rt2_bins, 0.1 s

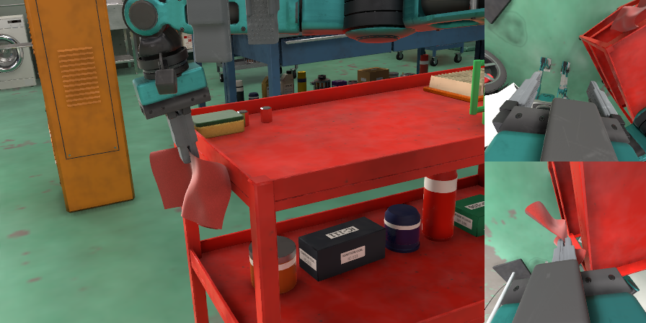R 600 -293 856, -9 -13 -99, -73 -67 15, 2. L 403 -74 1047, 0 0 -100, 0 -100 0, 94. Camera 215 338 1094, 40 -85 -33, -91 -40 -7

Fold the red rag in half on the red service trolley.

0 129 128 128 128 125 114 255 128 128 128 128 128 128 0
